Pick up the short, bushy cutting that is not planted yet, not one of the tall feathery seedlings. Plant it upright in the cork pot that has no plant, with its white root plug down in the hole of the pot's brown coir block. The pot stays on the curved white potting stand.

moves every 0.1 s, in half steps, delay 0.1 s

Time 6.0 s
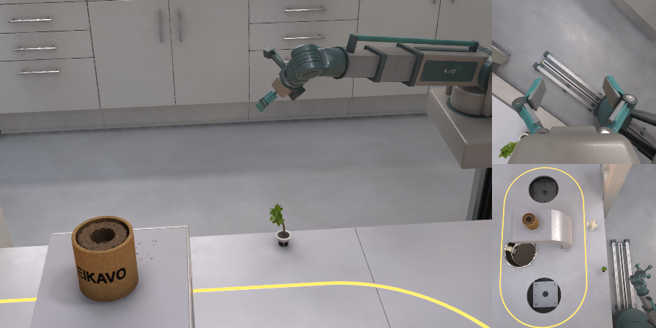C533 R518737705466574558571480568096e558701685

hold
R505512486498494500500
R512532464496484502500
R523556437494472502500
R530574413492462502500
R534584399492456502500
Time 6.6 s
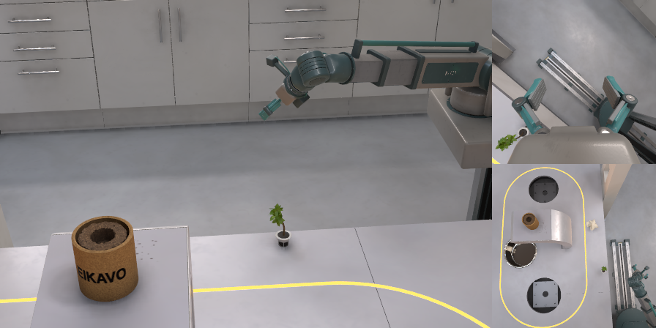C533 R521744697459575551562482576096e565706681

R537590393490454502500
R539592392490454504500
R539592392488452503500
R539592390488452503500
R539592390490452502500
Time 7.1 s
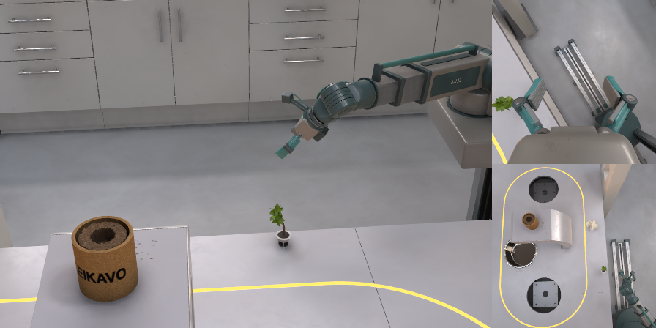C533 R528762676444577531535489593096e579721674

R541592390490452502500
R541592390490452502500
R541592392488452501500
R539592392488452501500
R536586397488454501500
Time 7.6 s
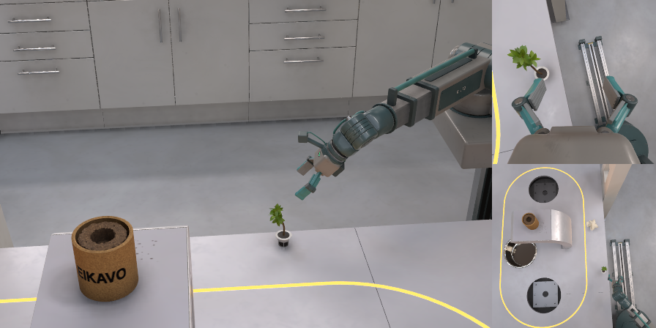C533 R537782652436577503500496600096e590737668

R534576407490460502500
R525556431492470502500
R516532461
hold
R502504494
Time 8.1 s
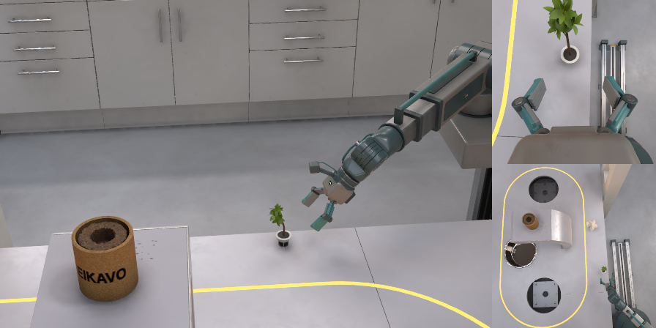C533 R541791641436576490485500599096e594746665

hold
hold
R480510495500498500470
R460520490
R439532485
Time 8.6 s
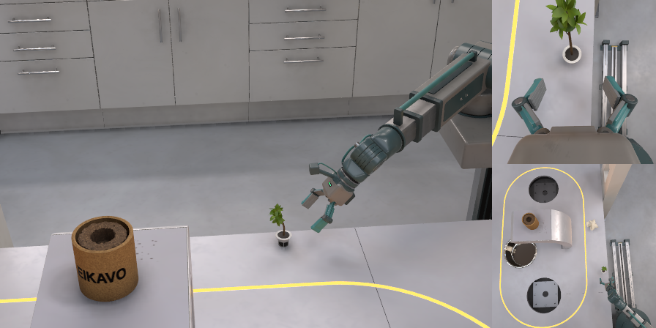C533 R538792640436576489484500599096e592747665

R429538483
R431538483
R441532485
R456524490
R470516495
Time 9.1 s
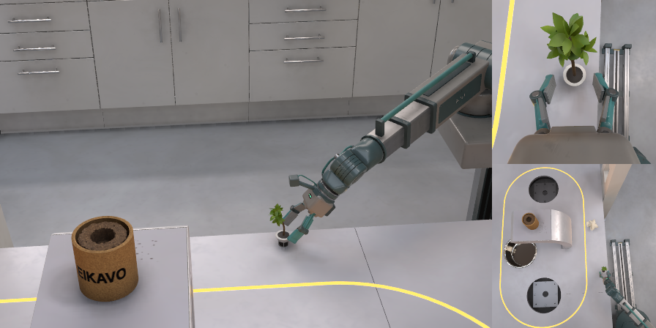C533 R526799637436576489483500599066e580753661

R484510497
hold
R498502500
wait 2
R500500500500500500460
R500500500500500500460
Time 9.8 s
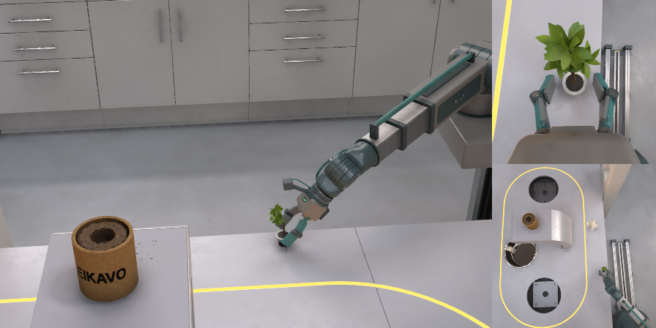C533 R524800637436576489483500599066e578754660

R500500500500500500460
R500500500500500500460
R500500500500500500460
R500500500500500500460
R500500500500500500490
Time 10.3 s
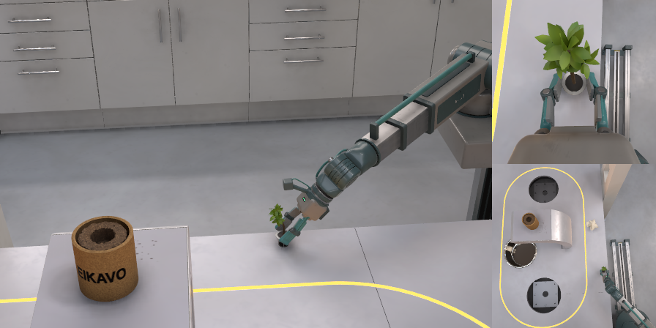C533 R524800637436576489483500599041e578754660

R500500500500500500490
R500500500500500500490
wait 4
R500474498500498500500
R498444496
R497408486500496500500
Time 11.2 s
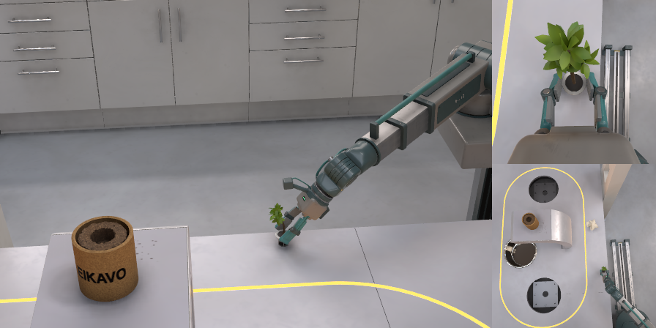C533 R524796636436576489483500598041e578751660

R493384474500494500500
R490372456500494500500
R484370443500494500500
R483370433500494500500
R481372429500494500500
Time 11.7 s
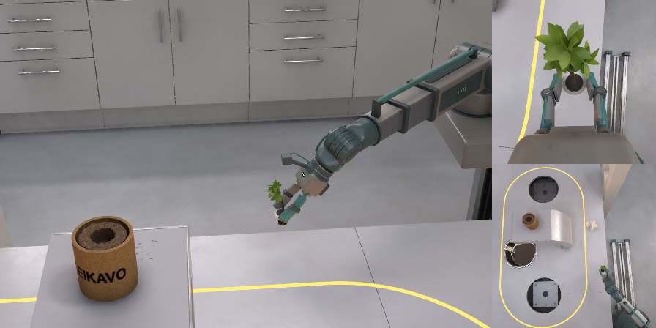C533 R522773628437576486479500598041e575731654

R481372427500492500500
R481372427500492500500
R481372425500492500500
R481372425500494500500
R481372427500494500500
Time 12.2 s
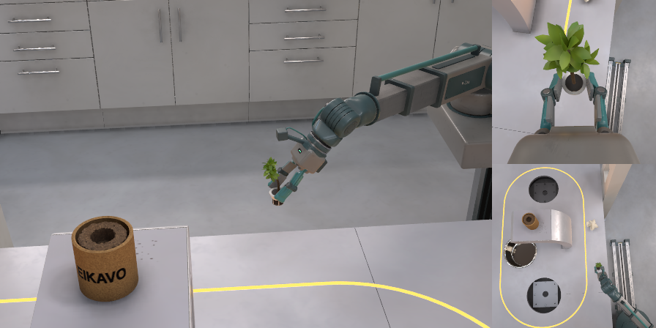C533 R518747613438577483474500597041e570708641

R481372427500494500500
R481372427500492500500
R481372425
R481372425500494502500
R481370427500494502500
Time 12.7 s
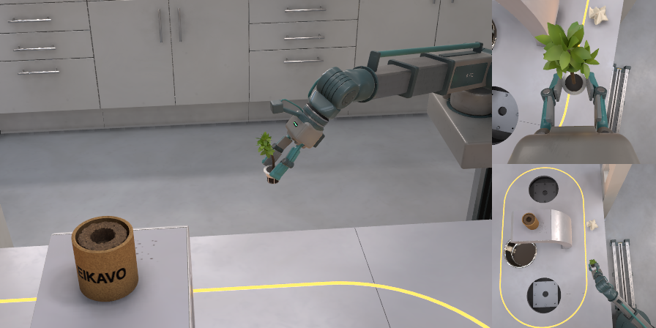C533 R514722599439577481470500595041e565685628

R481370427500492502500
R483372427500492500500
R483372425498492500500
R483372425500494500500
R481372425500494500500
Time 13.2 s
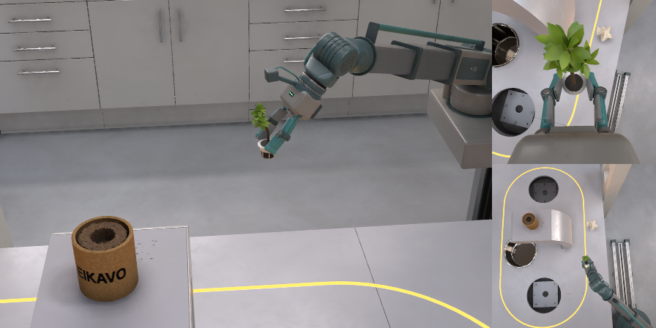C533 R510693583440576478465500594041e560662615

R481372427500494500500
R481372427500494500500
R481374429500492500500
R483386435
R486404445498494500500
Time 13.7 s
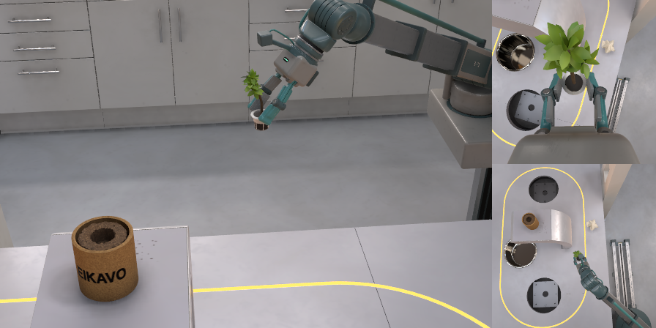C533 R507669569441577475461500592041e554638601

R492436464
R495466480
hold
hold
hold
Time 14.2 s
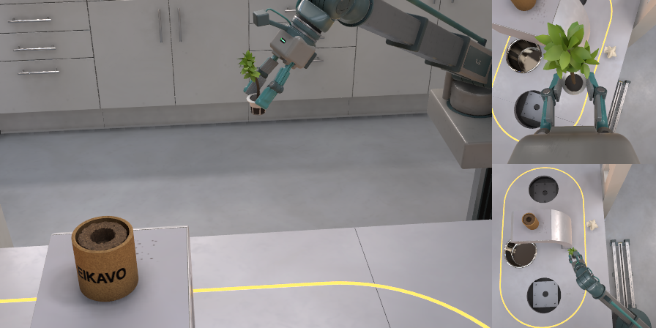C533 R506663565441576474460500591041e553631597

hold
B502500501
B506500503
B513500507
B521500511
B529500514
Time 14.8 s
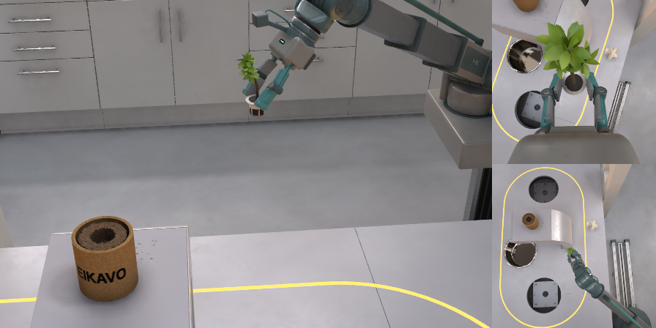C533 R505662561442576473458500591041e551631594

B536499517
B542498521
B547498524
B552497527
B558496529
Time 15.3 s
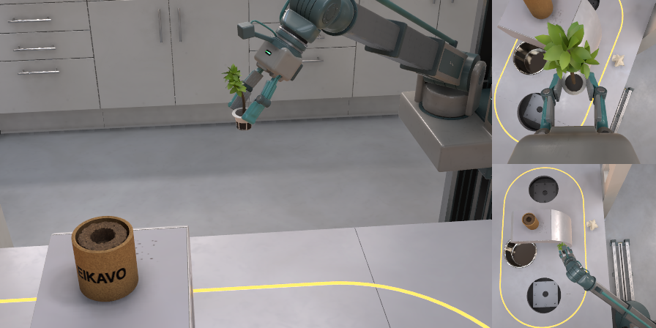C533 R497663546444576468451500587041e541631583

B563494531
B566492533
B568490535
B570488536
B571486536
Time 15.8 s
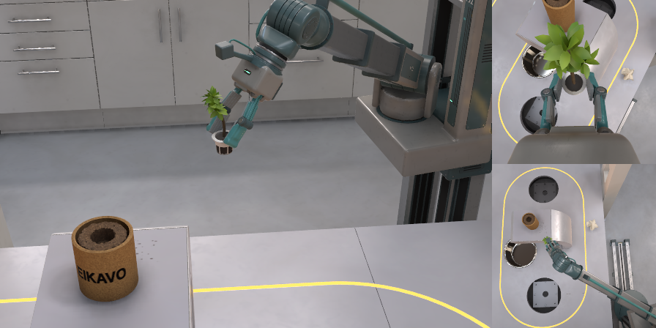C533 R489663524448576461440500580041e527631566

B572483536
B571481536
B570481536
B567480535
B564478534
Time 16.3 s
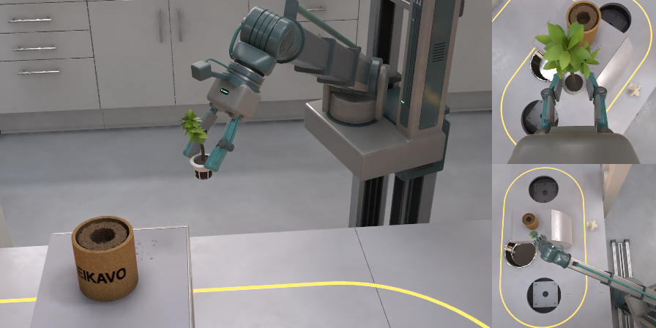C533 R480663503455577454429500571041e514631552

B560477532
B556477530
B551478528
B545480526
B539481523
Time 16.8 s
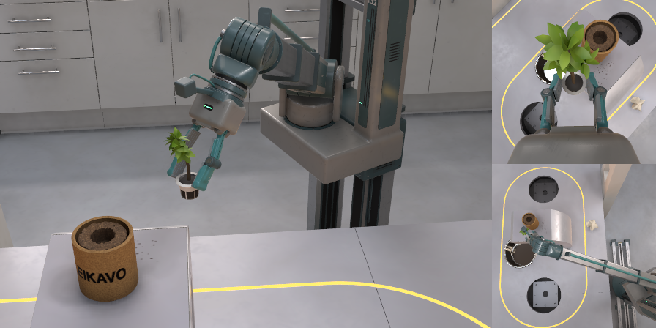C533 R477663493459576450423500564041e504631543

B533483519
B528486515
B522489512
R502500500 B515491509
B508495505
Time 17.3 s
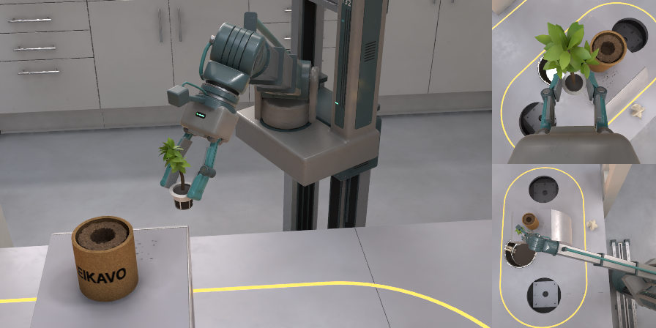C533 R475663488462577448419500559041e500631539

hold
hold
hold
hold
hold
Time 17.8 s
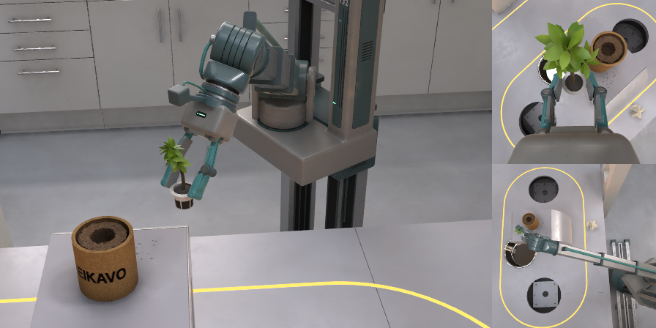C533 R475663488462576448419500559041e500631539

hold
hold
R474504497
R444508492
R409512486
R387514481
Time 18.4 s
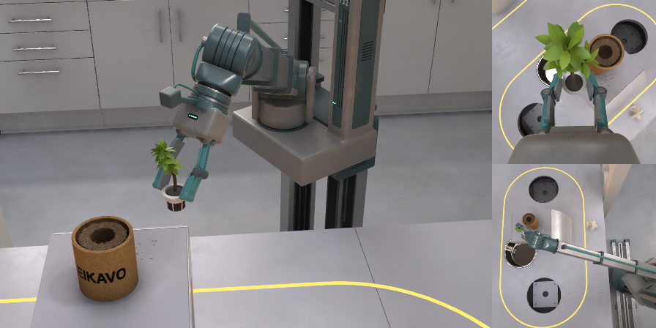C533 R468664487462576448419500559041e494632538

R375520481500500502500
R377526483
R393530485
R416530488
R448520494
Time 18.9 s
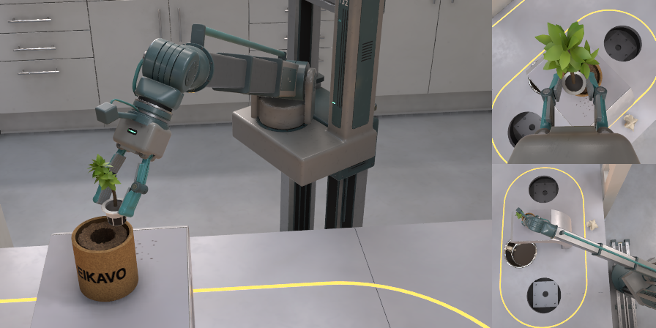C533 R446669483462576448419500559041e473636535

hold
hold
hold
hold
R500514498
R500528498498500500500
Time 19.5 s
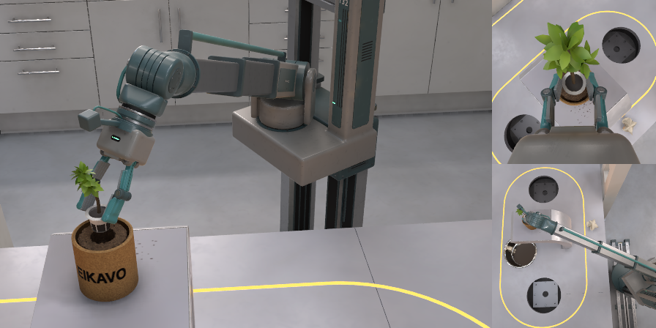C533 R442670483462576448419500559041e470637534

R500540498
R500544498
R500538500
R500528500
R500518500
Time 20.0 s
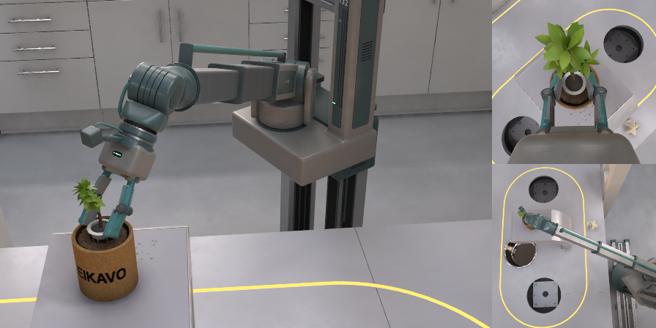C533 R442678483462576447419500559041e470645535

hold
hold
R500504500500500500514
R500504500500500500511
hold
hold
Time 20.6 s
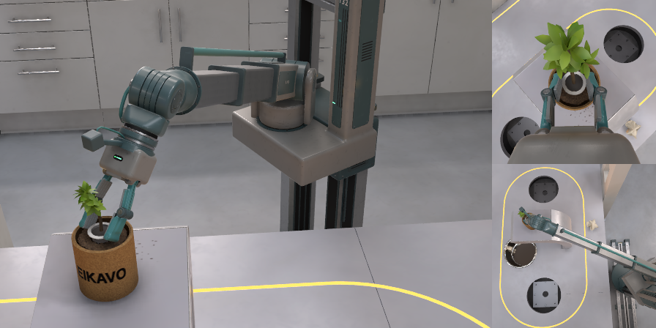C533 R442678483461575447419500559045e471646535

hold
hold
R502500502500500500540
R511492514500500500540
R523480529500500500540
R538464550500500500540
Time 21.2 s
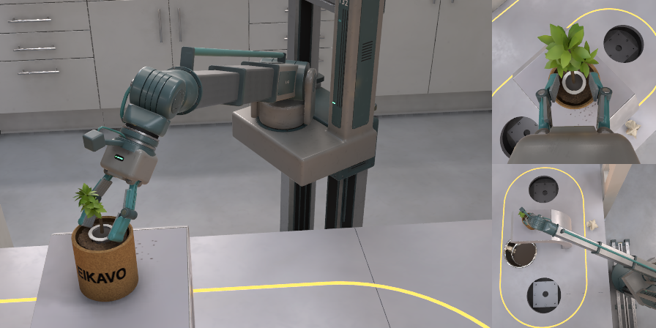C533 R444678484461575447419500559061e472645537

R549452566500500500535
R555444576
R559442581
R553448574
R545456562
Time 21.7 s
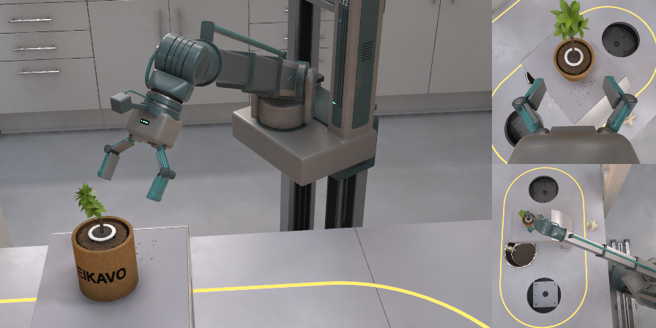C533 R454667499461575447419500559096e482636550

R530472541
hold
hold
hold
hold
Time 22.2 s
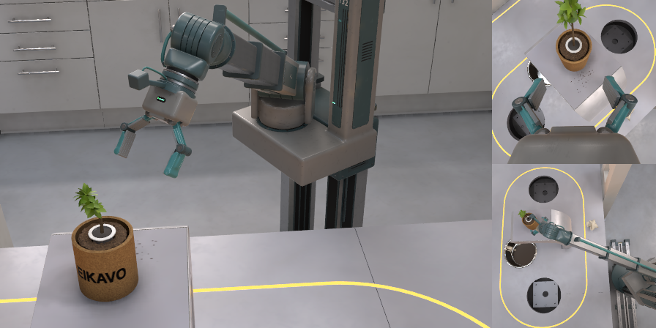C533 R458664504461575447419500559096e485633555

hold
hold
hold
hold
hold
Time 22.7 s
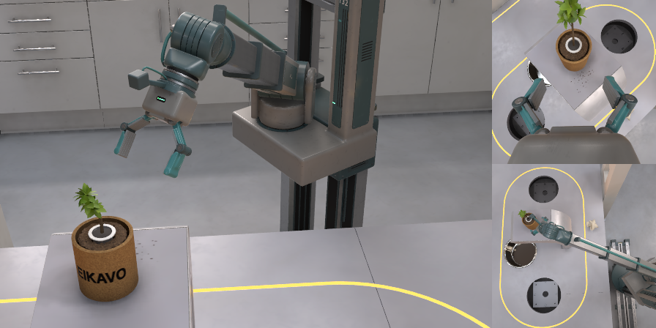C533 R458664504461575447419500559096e485633555

hold
hold
hold
hold
hold
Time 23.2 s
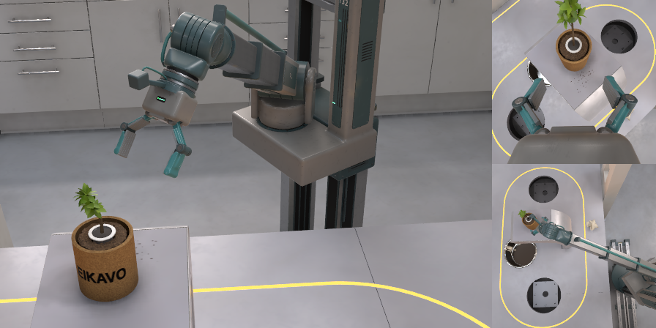C533 R458664504461575447419500559096e485633555

done
